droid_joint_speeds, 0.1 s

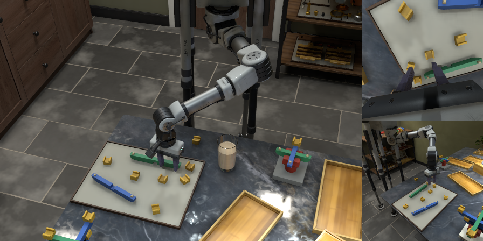R joints -24 101 105 93 79 75 -44, 750 -195 98, 0 0 -100, -38 -92 0, 46. Torso joints 567. Base. Camera 1881 -45 1358, -73 -6 -68, -5 100 -4

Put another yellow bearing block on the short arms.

[0.21, -0.14, 0.13, -0.11, 0.11, -0.11, -0.12, 0.58, 0.001, 0.000, 0.000, 0.00]
